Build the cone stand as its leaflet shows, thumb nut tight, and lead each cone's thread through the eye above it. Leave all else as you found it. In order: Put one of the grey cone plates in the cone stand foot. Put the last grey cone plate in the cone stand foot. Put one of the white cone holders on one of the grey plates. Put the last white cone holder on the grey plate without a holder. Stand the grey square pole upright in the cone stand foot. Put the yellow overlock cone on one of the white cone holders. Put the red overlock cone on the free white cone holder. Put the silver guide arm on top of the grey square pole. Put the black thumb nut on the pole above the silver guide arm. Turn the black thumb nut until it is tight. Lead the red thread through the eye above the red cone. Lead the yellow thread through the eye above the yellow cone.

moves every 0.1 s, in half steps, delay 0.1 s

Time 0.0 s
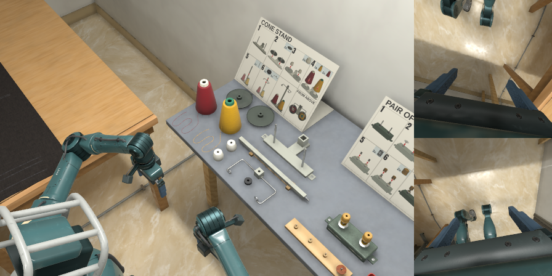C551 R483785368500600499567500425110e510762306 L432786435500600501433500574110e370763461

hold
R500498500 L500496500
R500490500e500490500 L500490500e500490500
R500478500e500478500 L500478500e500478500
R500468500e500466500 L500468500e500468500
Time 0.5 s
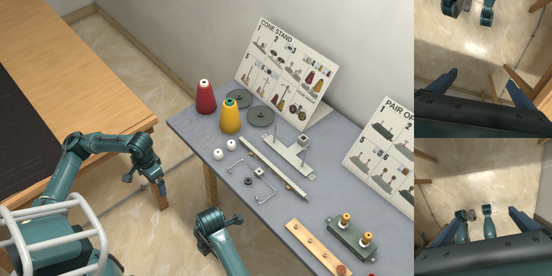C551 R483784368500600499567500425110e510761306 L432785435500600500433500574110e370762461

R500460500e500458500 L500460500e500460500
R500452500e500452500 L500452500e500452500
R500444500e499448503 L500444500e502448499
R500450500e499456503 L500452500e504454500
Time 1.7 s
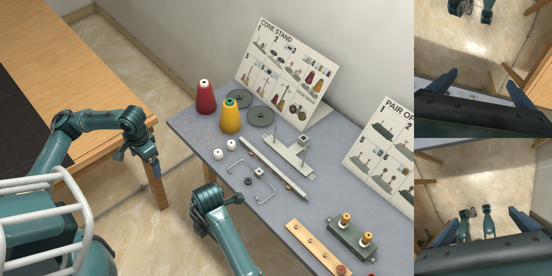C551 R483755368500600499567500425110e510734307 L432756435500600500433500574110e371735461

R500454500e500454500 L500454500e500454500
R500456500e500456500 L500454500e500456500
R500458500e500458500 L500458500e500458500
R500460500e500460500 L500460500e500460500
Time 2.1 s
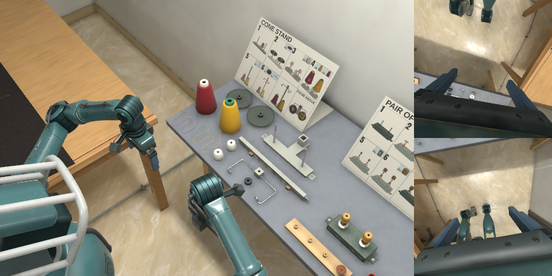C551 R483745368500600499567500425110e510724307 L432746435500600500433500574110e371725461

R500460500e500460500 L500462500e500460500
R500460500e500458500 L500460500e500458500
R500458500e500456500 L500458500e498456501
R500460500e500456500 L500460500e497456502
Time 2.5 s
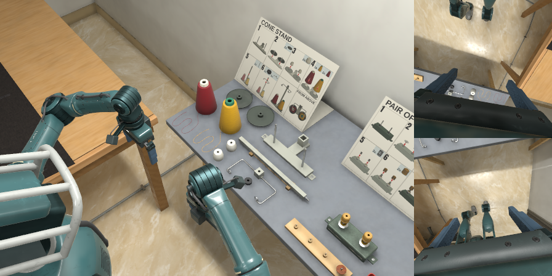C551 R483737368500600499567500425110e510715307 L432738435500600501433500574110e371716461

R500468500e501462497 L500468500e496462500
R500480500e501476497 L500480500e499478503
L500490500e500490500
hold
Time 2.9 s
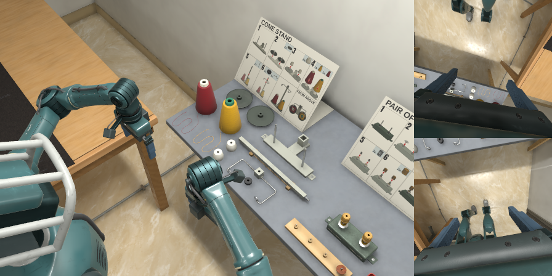C551 R483730368500600499567500425110e510707306 L432732435500600501433500574110e370708461

hold
hold
hold
R500498500 L503500501499500498500
L509504504500498496500
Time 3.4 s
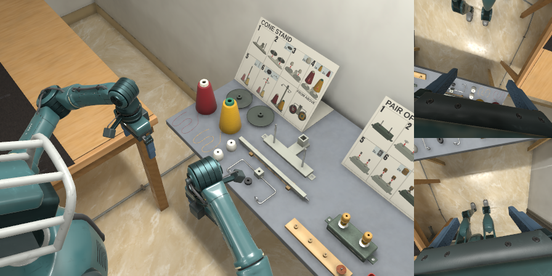C551 R483730368500600499567500425110e510707306 L432731435500600500433500574110e370708461

L516506507501498490500
L524508509501498486500
L532508511503498482500
L539510514503496477500
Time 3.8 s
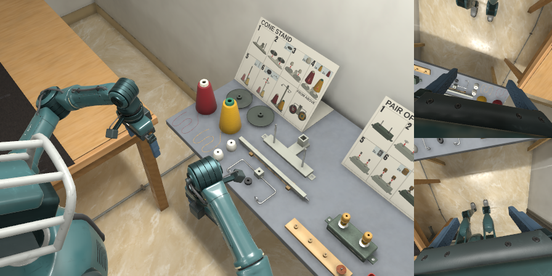C551 R483730368500600499567500425110e510707306 L436733437508600501432505573110e369709461

L544510520504496472500
L550508526507496468500
L556506532507496465500
L560500534510496462500
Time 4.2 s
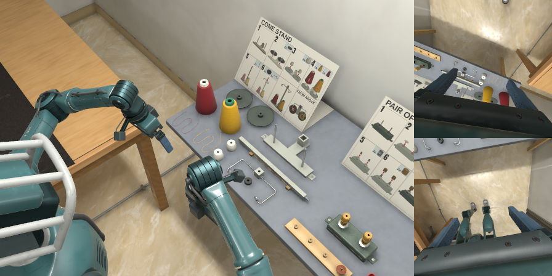C551 R483730368500600499567500425110e510707306 L446735441528596506432516572110e367713461

L563494539515498459500
L563488547517500455500
L561480552523502452500
L558470554527504451500
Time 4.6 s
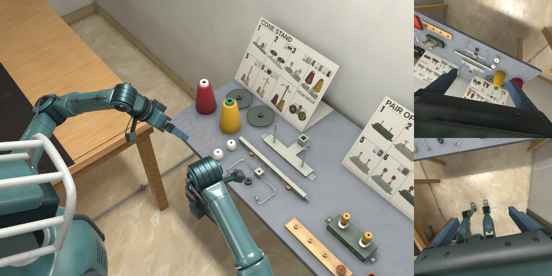C551 R483730368500600499567500425110e510707306 L459733450555582515439527574110e364717461

L553460550530506449500
L547452549537508448500
L537446543542510449500
L528438535548512451500
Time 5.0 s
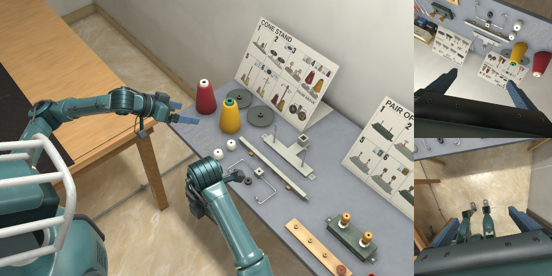C551 R483730368500600499567500425110e510707306 L470725461581552528453528584110e358722461

L518434522553516452500
L506434506558520456500
L497438488562522459500
L489446469566526463500
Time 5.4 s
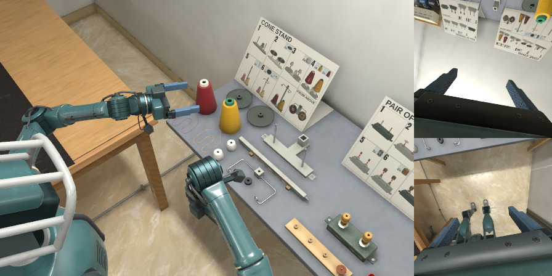C551 R483730368500600499567500425110e510707306 L473711464595511528471504596110e351727460

L480460451571530467500
L474474432574532472500
L468494419577534477500
L462514409579538484500
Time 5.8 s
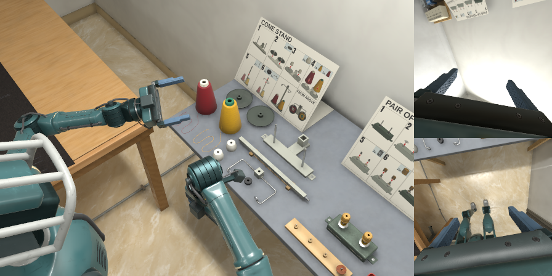C551 R483730368500600499567500425110e510707306 L469704452598481503489458590110e343732457

L456536403580540490500e463500492
L454558406580542497500e465498493
L453580421579540507500e471494494
L452592442575536516500e472488496
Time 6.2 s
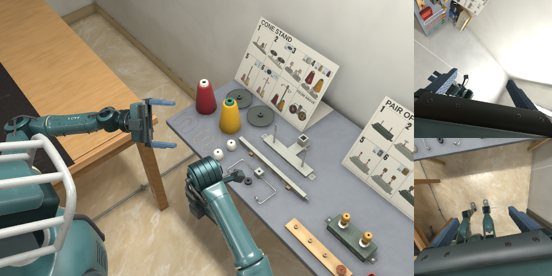C551 R483730368500600499567500425110e510707306 L459713432592487463508415552110e336733455

L453602468571530521500e476482498
L454604493569524526500e478480499
L452602517565518531500e481476500
L450598541563510535500e481474500
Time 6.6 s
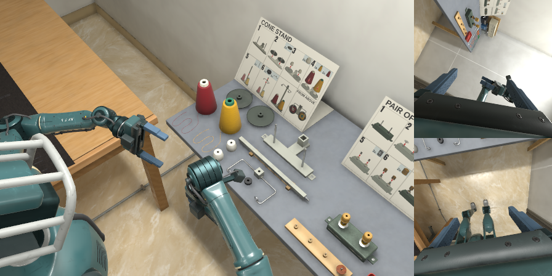C551 R483730368500600499567500425110e510707306 L449735427582525448530405500110e330730455

L451590562559504537500e484476500
L450580576556500536500
L445570588552494537500
L442558595550490538500
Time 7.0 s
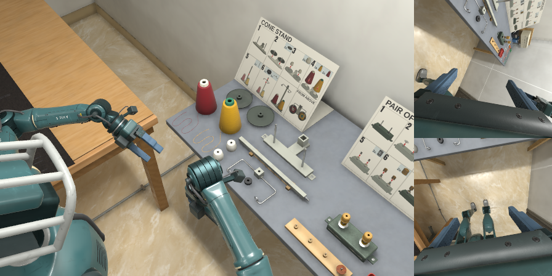C551 R483730368500600499567500425110e510707306 L438753441568564465553424462110e326725455

L441544600549486536500
L441530600544484532500
L439520597541482529500
L439512592538482529500
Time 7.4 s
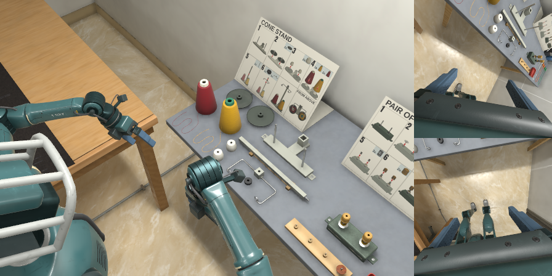C551 R483730368500600499567500425110e510707306 L425761462551586497573455448110e323720454

L442502586534482526500
L445496577529482522500
L449492567527482519500
L455490557524484516500
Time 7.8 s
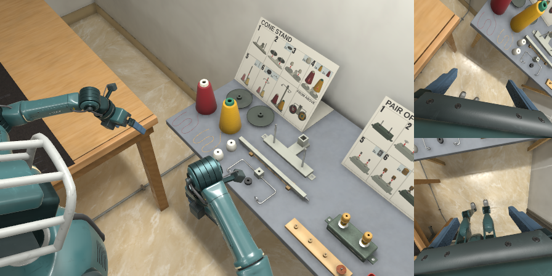C551 R483730368500600499567500425110e510707306 L412761480533591524585482451110e321717453

L460488547520486514500
L465488539518488510500
L473490530514490508500
L482494520509494507500
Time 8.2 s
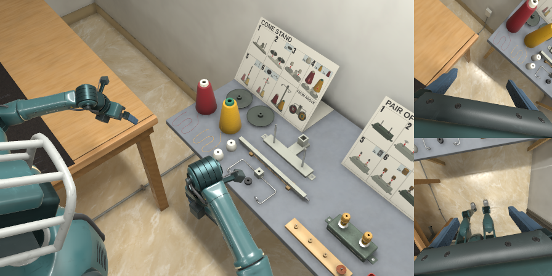C551 R483730368500600499567500425110e510707306 L404759489522589540591496458110e319716453

L491496512505496504500
hold
hold
hold
B502500500
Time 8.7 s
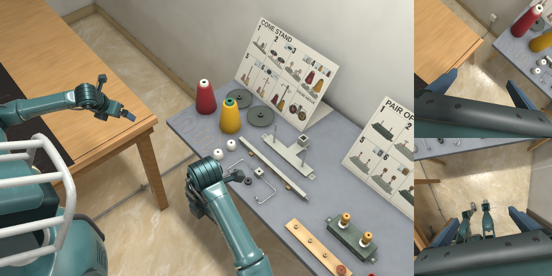C551 R483730368500600499567500425110e510707306 L402758491519588543592500461110e319716453

B508499499
B517498498
L503502501 B527496497
B536495496
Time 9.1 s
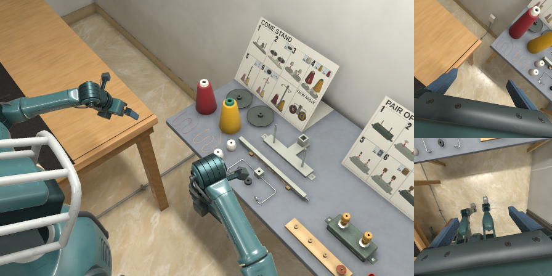C551 R487730370500600499566500425110e512707308 L406758494519588543592500460110e322716455

B544494495
B551493494
B557492493
B562492493
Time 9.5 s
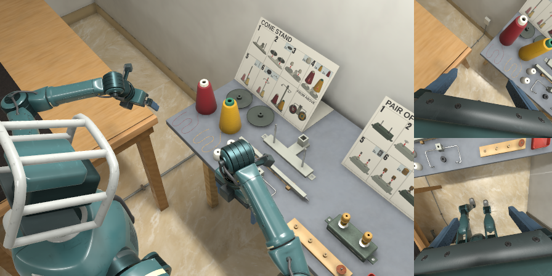C551 R504730380500600499565500424110e527707316 L425758504520588543591500459110e339716465

B566491492
B569490492
B570490492
B571490492
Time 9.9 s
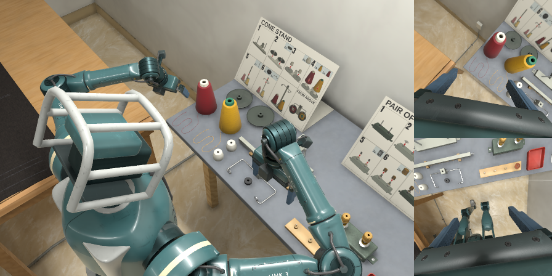C551 R529730393500600499563500423110e550707328 L453758519520588542590500457110e365716482

B570491492
B568491492
B564491492
B560491493
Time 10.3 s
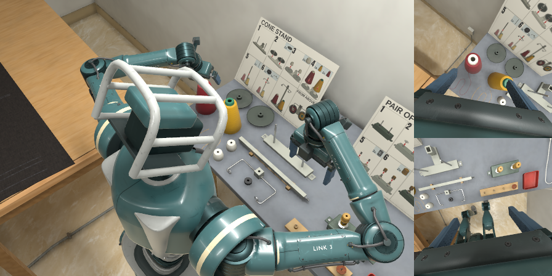C551 R555730406500600499562500421110e574707341 L482758534521588542589500454110e393716499

B555492494
B548494494
B540495495
B532496496
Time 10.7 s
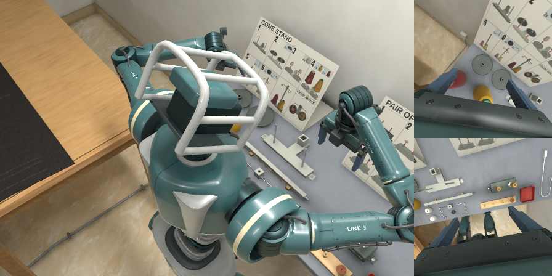C551 R575730415500600499560500420110e594707350 L505758545522588541588500453110e416716512

B523497497
B514498498
B506499500
hold
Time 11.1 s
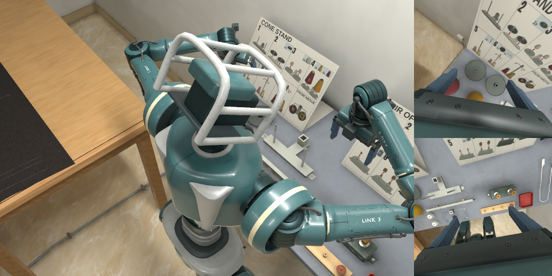C551 R583730419500600499559500420110e603707355 L513758549522588541588500452110e427716518

hold
hold
hold
L500514504500482500460
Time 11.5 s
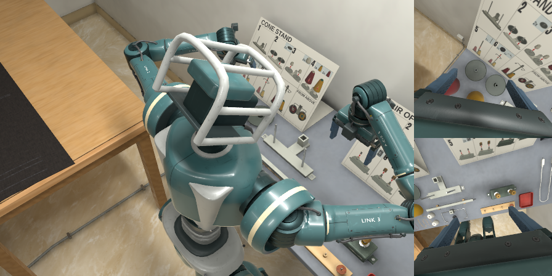C551 R583730419500600499560500420110e604707355 L513758549522588541588500452110e427716518

L499530510500462500460
L500552516498440501460
L502564520498422501460
L503574521498410501460
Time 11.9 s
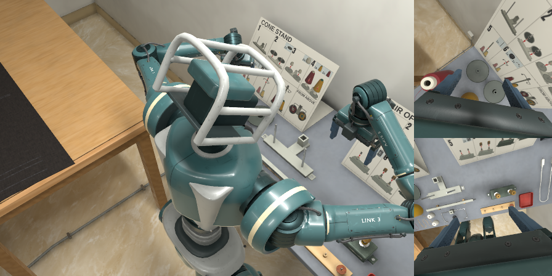C551 R583730419500600499560500420110e604707355 L513764551512588545597500475092e432720520

L501578521498406501462
L501578518498404501500
L502576515499406503500
L503576512499416503500
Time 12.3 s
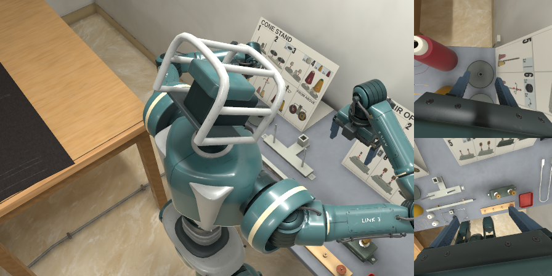C551 R583730419500600499560500420110e604707355 L513782556477589540587500549051e450731521

L502574508500432500500
L502564503502460499500
L501552502
L501528502
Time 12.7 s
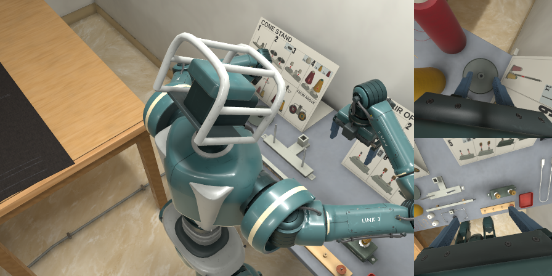C551 R583730419500600499560500420110e604707355 L514796557462588528560500580045e464740518

L500510500
hold
hold
L498520504
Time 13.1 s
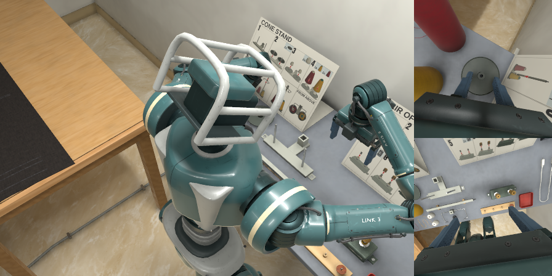C551 R583730419500600499560500420110e604707355 L514799557463588529560500580045e464741517

L492542507
L491552505
L494544506
L497534502500498500500
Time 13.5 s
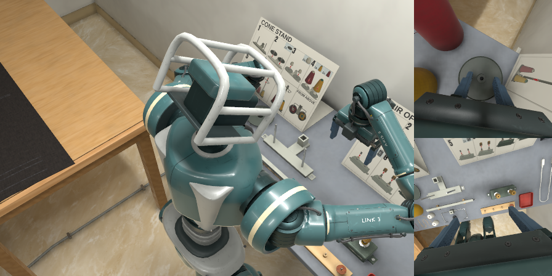C551 R583730419500600499560500420110e604707355 L513807558463588528561500580045e465743516

L498526501
L500514500
hold
hold
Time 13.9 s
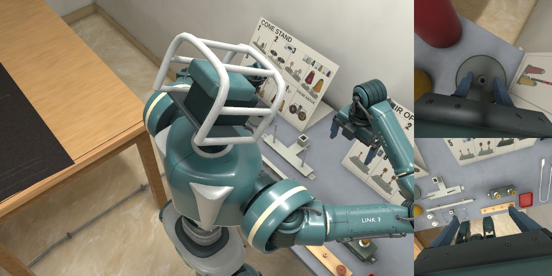C551 R583730419500600499560500420110e604707355 L512811559462588528560500580045e466745515

L500500500500500500467
hold
hold
hold
hold
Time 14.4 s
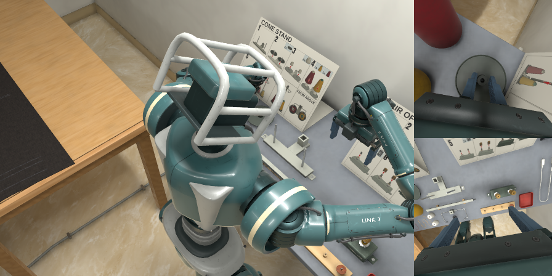C551 R583730419500600499560500420110e604707355 L512811559462588528560500580026e466745515

hold
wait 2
L500472500500500500490
L502442499500502500500
L506418494500510500500
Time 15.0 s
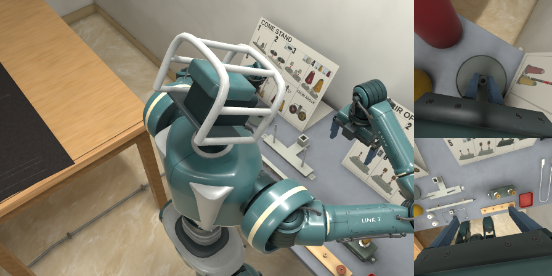C551 R583730419500600499560500420110e604707355 L512810558462588528560500580020e466744515

L509414483500520500500
L515432470500536500500
L522456459500548500500
L525474452500554500500
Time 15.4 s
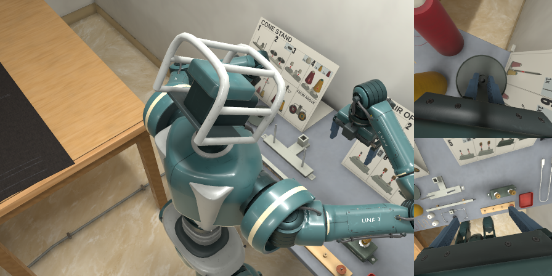C551 R583730419500600499560500420110e604707355 L514793555467588534571499570020e460739518

L526480450500556500500
L526482450500556500500
L528480449500556500500
L528480449500554500500
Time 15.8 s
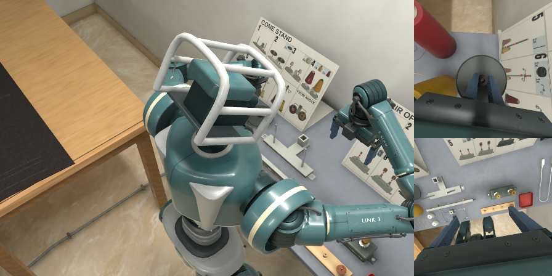C551 R583730419500600499560500420110e604707355 L520788545483588544593500536020e455737519

L528480449500554500500e484486505
L528480449500556500500e487482505
L527480447500556500500
L528480446502554499500
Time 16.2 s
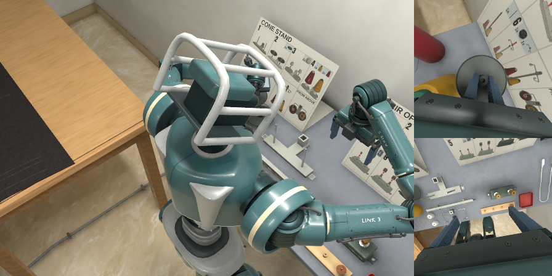C551 R583730419500600499560500420110e604707355 L526784534502588547600500496020e451734520

L528480446501554497500
L527480444499556498500
L526482442500556500500
L526482442500556500500
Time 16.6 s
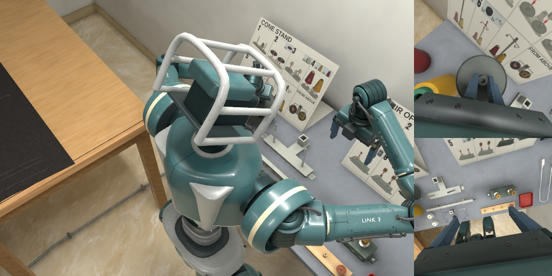C551 R583730419500600499560500420110e604707355 L532780522520588542590500457020e449732520

L526484442500556500500
L526486442500554500500
L527492440499554498500
L527498435499556498500
